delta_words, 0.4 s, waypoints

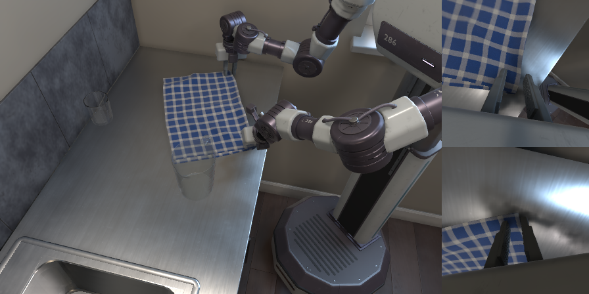R 33 869 1106, -4 100 3, 98 3 20, 22. L 103 862 756, -13 84 52, 98 3 20, 32. Camera 869, 0 76 64, 100 0 0

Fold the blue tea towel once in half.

R left 9 down 3 near 1 tipaway 0 close 15 L left 8 down 7 near 1 tipaway 0 close 25
